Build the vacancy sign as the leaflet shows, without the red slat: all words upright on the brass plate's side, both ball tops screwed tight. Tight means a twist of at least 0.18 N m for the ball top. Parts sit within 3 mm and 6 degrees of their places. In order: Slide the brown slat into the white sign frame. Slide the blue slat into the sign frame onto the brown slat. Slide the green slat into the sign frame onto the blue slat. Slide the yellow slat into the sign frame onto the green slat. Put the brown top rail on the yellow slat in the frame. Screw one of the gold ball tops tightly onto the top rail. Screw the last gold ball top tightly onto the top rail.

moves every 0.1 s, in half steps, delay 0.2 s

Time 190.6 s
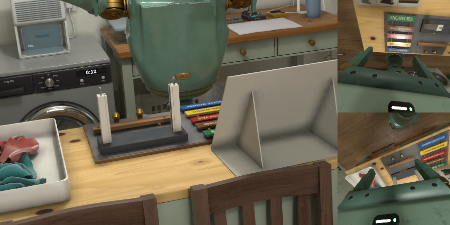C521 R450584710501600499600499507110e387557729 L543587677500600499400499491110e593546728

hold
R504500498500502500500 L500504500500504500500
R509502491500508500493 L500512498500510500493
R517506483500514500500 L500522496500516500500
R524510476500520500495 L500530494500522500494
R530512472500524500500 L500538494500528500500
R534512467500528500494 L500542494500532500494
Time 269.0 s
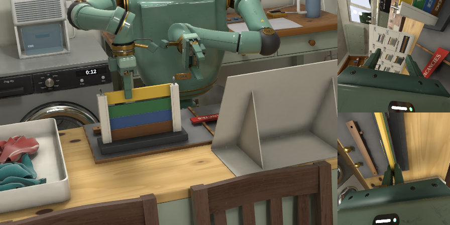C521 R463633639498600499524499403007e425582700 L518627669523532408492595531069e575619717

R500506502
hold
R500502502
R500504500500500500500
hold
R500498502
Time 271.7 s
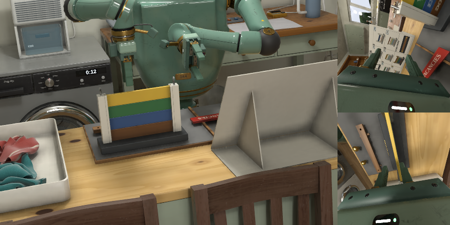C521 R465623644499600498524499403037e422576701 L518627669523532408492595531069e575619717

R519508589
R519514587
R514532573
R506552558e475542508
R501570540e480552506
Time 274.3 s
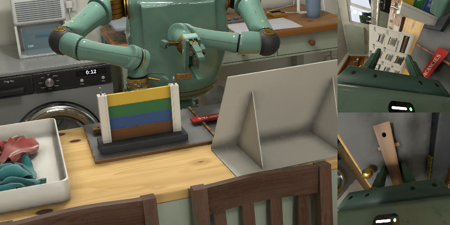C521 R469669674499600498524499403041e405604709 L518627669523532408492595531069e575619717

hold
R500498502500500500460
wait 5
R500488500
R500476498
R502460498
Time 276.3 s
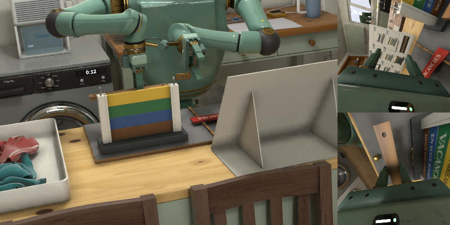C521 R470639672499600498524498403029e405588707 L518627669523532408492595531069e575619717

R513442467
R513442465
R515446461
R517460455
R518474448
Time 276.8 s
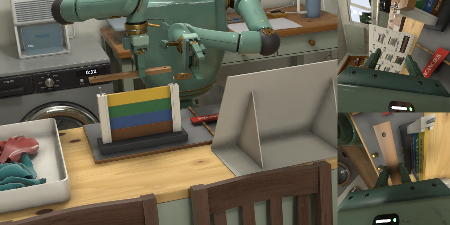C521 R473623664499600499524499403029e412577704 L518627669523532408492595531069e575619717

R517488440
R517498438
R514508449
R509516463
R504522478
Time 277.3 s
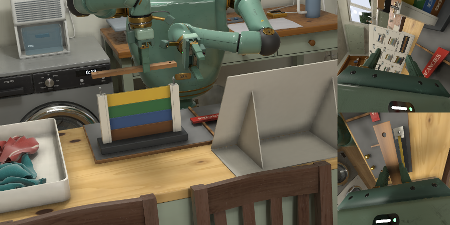C521 R477617649499600499524500403029e427572701 L518627669523532408492595531069e575619717

R501522490
R502512498
hold
hold
hold
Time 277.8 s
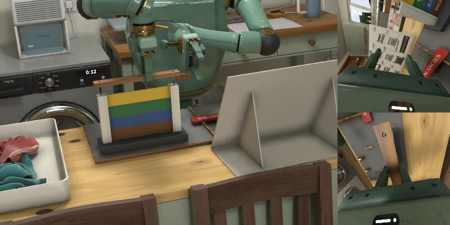C521 R479621643499600499524499403029e433575700 L518627669523532408492595531069e575619717

R498500500
R498502500
R498504500
R500504502
R500504502
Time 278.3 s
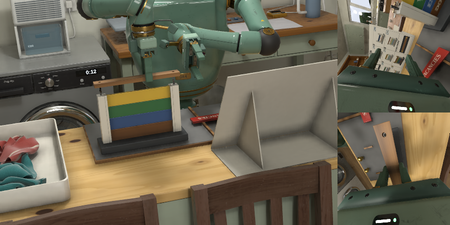C521 R479622643499600498524499403029e433575700 L518627669523532408492595531069e575619717

R500504502
hold
R500500502
R500502502
hold
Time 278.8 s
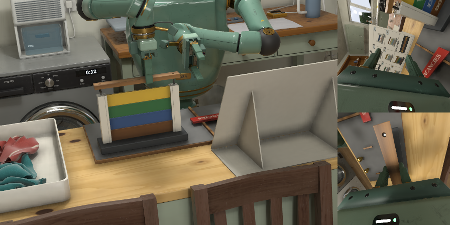C521 R479623643499600498524499403029e433575699 L518627669523532408492595531069e575619717

R500502502
R500502502
R500502500
R500504500
R500506502
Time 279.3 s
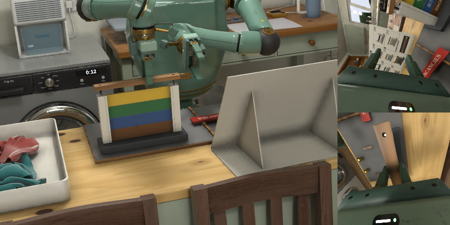C521 R479624643499600498524499403029e433576699 L518627669523532408492595531069e575619717

R500506502
R500506500
R500508500
R500508502
R500506502
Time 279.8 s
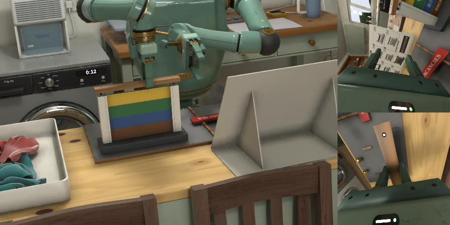C521 R479626643499600498524499403029e433577699 L518627669523532408492595531069e575619717

R500504502
R500504502
hold
R498502500
R500502500
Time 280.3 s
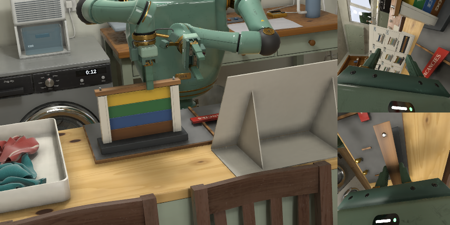C521 R479628643499600498524499403029e432578699 L518627669523532408492595531069e575619717

R500502502
R500502502
hold
R500498502
hold
hold
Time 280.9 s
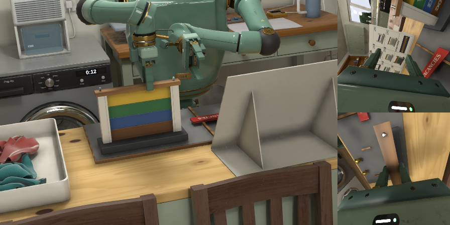C521 R479628643499600498524499403029e432579699 L518627669523532408492595531069e575619717

hold
hold
hold
R500500500500500500514
R500500500500500500513
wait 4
R500484502
R498470504
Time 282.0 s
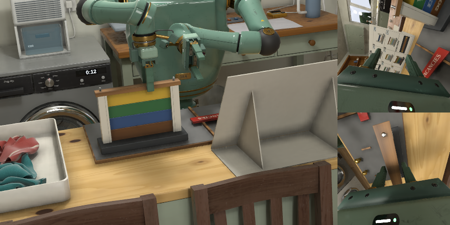C521 R479628643499600499524499403042e432579699 L518627669523532408492595531069e575619717

R497462512
R494462525
R488476547
R483496569
R480508582
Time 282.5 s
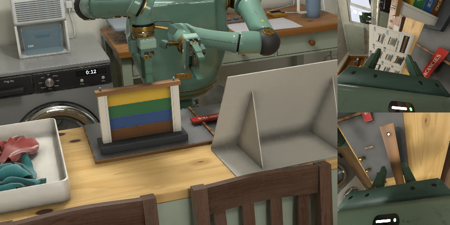C521 R478621645499600498524499403042e430574700 L518627669523532408492595531069e575619717

R479514586
R480520584
R480530580
R484544573
R485556565e463542515
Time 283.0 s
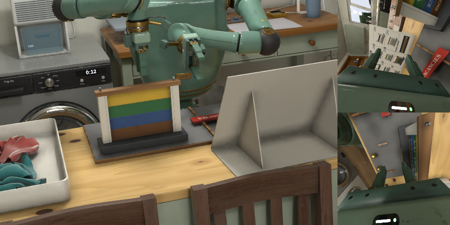C521 R474623664499600497524498403042e411576705 L518627669523532408492595531069e575619717

R485564561e463548517
R484566557e465546519
R486568553
R488570547
R492570531
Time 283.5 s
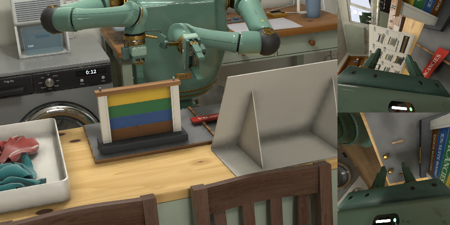C521 R469638683499600498524498403042e400587710 L518627669523532408492595531069e575619717

R497566514
R500552506
R500536502
R500520502
hold
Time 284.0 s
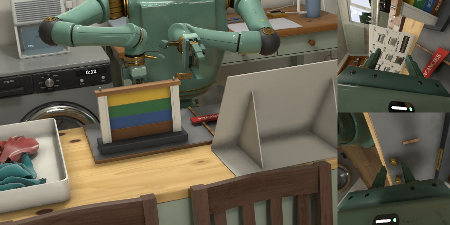C521 R467656690499600499524499403042e397597713 L518627669523532408492595531069e575619717

hold
hold
R500506500
R498516500500500500497
R498526502
R500530502
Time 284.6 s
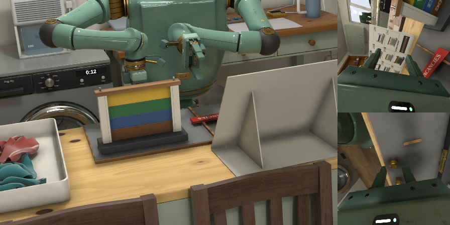C521 R467659690499600498524499403042e397598713 L518627669523532408492595531069e575619717

R500526502
R500520500
R500510500
hold
hold
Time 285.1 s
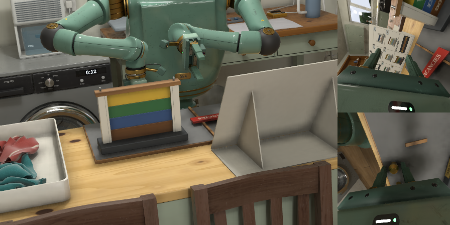C521 R467666690499600499524499403039e397602714 L518627669523532408492595531069e575619717

R498498502500500500461
hold
hold
hold
hold
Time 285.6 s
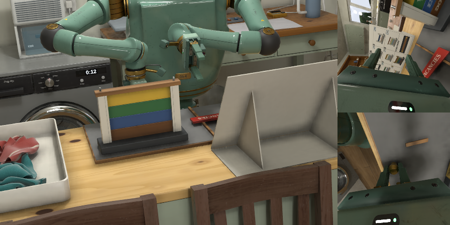C521 R467667690499600499524499403025e397602714 L518627669523532408492595531069e575619717

hold
R502488498
R502474494
R503458492
R503446490
R503436490
R503430488
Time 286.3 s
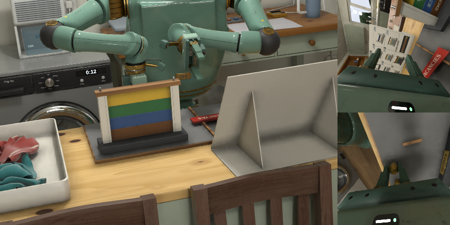C521 R467660689499600498524499403025e397599713 L518627669523532408492595531069e575619717

R505426486
R505426484
R508430479
R514434475
R519440466
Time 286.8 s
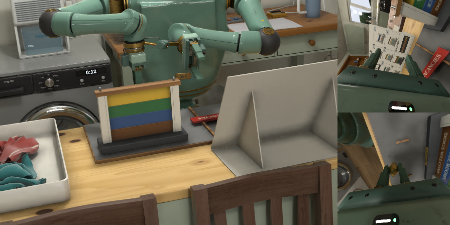C521 R468641685499600498524499403025e398589711 L518627669523532408492595531069e575619717

R523444458
R525446454
R525448454
R525448456
R527450456
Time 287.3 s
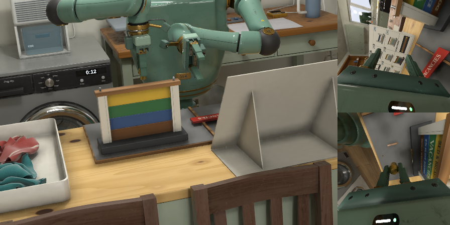C521 R474626674499600499524499403025e407579707 L518627669523532408492595531069e575619717

R531454454
R535462453
R540476453
R548490452
R554496450
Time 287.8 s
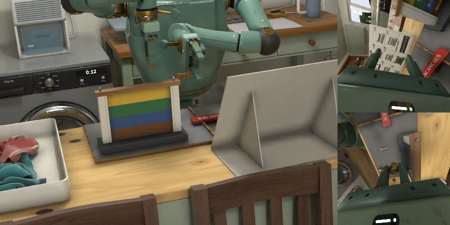C521 R482614661499600499524500403025e420570703 L518627669523532408492595531069e575619717

R554502452
R545510462
R532516473
R519520483
R509520491
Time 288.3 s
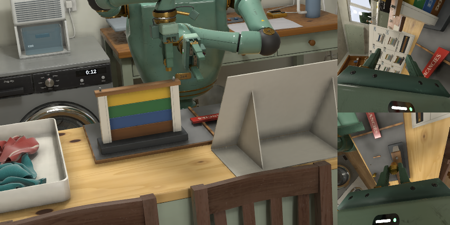C521 R495614650499600499524500403025e442569700 L518627669523532408492595531069e575619717

R504512498
hold
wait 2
R500500502
R502500504
R502500504
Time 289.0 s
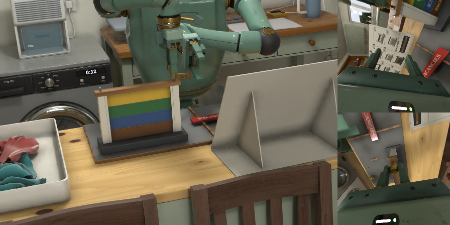C521 R497618648499600499524499403025e447572700 L518627669523532408492595531069e575619717

R500500502
R500502502
R500502502
hold
R498500502
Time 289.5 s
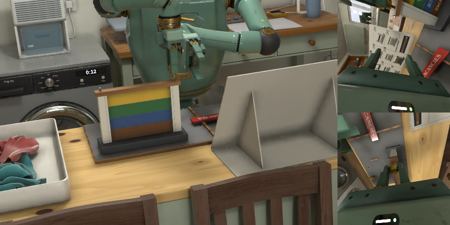C521 R497618648499600499524499403025e446572700 L518627669523532408492595531069e575619717

hold
R500502502
hold
R500498502
hold
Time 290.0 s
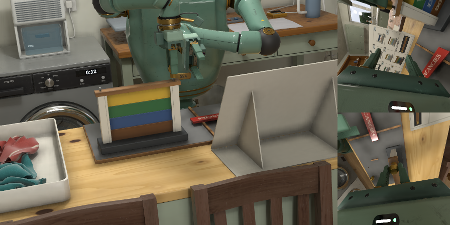C521 R497619648499600498524499403025e446572700 L518627669523532408492595531069e575619717

hold
hold
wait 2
R500498502500504500500
R500500502500532500500
R500502502500562500500
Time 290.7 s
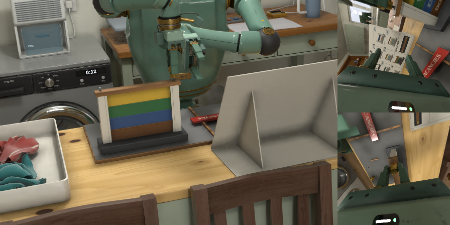C521 R497619648499600498524499403025e446572700 L518627669523532408492595531069e575619717

R500502502500578500500
R500502502500580500500
R498502502500580500500
R498502502500582500500
R500502502500582500500
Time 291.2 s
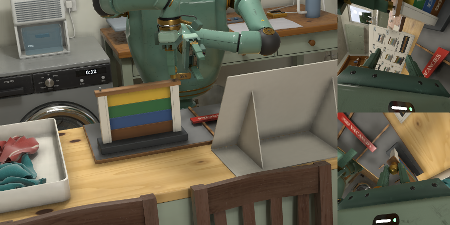C521 R498619647498600499471499404025e446573700 L518627669523532408492595531069e575619717

R500502502500582500500
R500502502500582500500
R500500502500580500500
R500502502500580500500
R500502502500582500500
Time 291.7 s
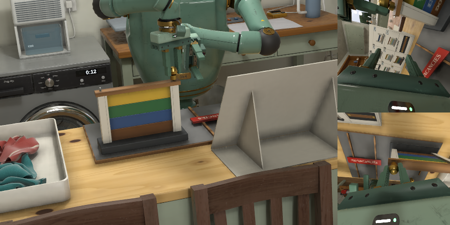C521 R497620645498600501412499452025e446575699 L518627669523532408492595531069e575619717

R500502502500582500500
R500502502500582500500
R500502502500582500500
R500502502500580500500
R500502502500580500500
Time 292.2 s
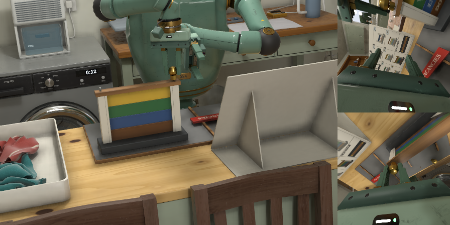C521 R495620644499600502404499526025e446577699 L518627669523532408492595531069e575619717

R500502502500582500500
R500500502500582500500
R500502502500582500500
R500502502500582500500
R500502502500580500500
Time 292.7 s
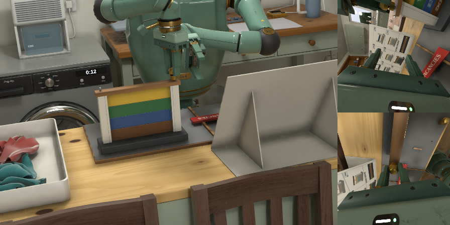C521 R493620645500600502449499586025e446579699 L518627669523532408492595531069e575619717

R500500502500580500500
R500500502500582500500
R500502502500582500500
R500502502500578500500
R500502500500550500500
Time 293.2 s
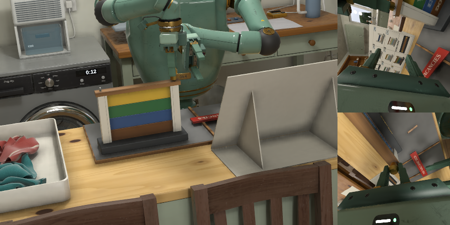C521 R493620647501600501523499597025e447581699 L518627669523532408492595531069e575619717

hold
hold
R500502502500500500506
hold
hold
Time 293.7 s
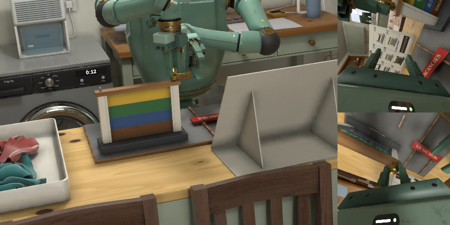C521 R493620648502600500557499582025e448582699 L518627669523532408492595531069e575619717

hold
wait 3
R500502500500504500500
R500502500500518500500
R500502500500526500500
R500502502500530500500
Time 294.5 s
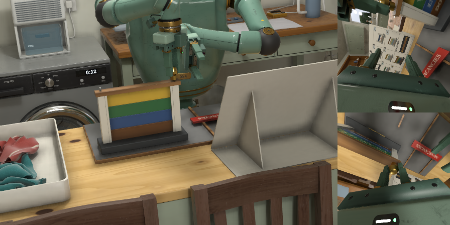C521 R493620648502600500561499580025e447582699 L518627669523532408492595531069e575619717

R500502502500530500500
R500502502500530500500
R500502502500530500500
R500502502500530500500
R500502502500530500500
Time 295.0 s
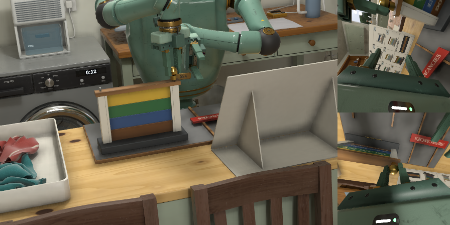C521 R493620648502600500581499559025e448583699 L518627669523532408492595531069e575619717

R500502502500524500500
hold
R500502502500502500500
hold
hold
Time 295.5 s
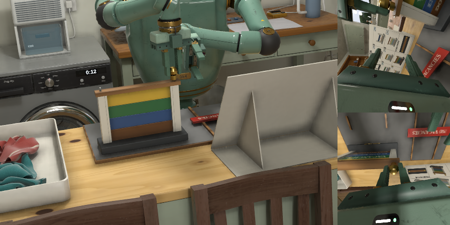C521 R494620649502600499591499542025e448584699 L518627669523532408492595531069e575619717

R500498502500500500514
hold
hold
hold
R500500500
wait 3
